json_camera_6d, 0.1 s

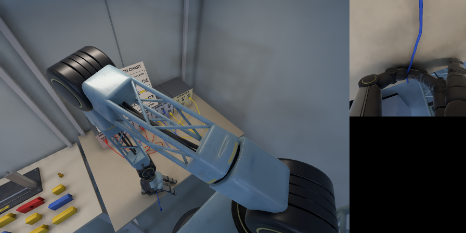R -100 424 892, 13 74 66, 97 -22 7, 0, tips 0 -12 156, 30 110 169, 0 7 159, -30 95 176. Camera 952, 0 -67 -75
{"arm": {"position": [-0.100, 0.424, 0.892], "rotation": [-0.198, -0.634, 0.748, 0.972, -0.225, 0.067], "gripper": 0.000, "thumb": [0.000, -0.012, 0.156], "index": [0.030, 0.110, 0.169], "middle": [0.000, 0.007, 0.159], "ring": [-0.030, 0.095, 0.176]}}

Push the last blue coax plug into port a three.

{"arm": {"position": [-0.101, 0.425, 0.892], "rotation": [-0.199, -0.630, 0.750, 0.973, -0.216, 0.077], "gripper": 0.000, "thumb": [0.000, 0.002, 0.148], "index": [0.030, 0.108, 0.170], "middle": [0.000, -0.016, 0.143], "ring": [-0.030, 0.095, 0.176]}}
